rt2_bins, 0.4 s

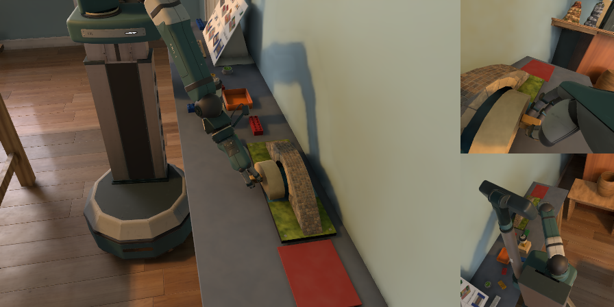R 625 463 848, -4 46 -89, 100 9 0, 11, tips 14 33 124, 27 58 125, 4 60 125. Base. Camera 1415 321 1565, -78 7 -62, 9 100 1

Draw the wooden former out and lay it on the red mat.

0 128 123 139 128 127 128 255 129 128 128 128 128 128 128 127 128 128 128 128
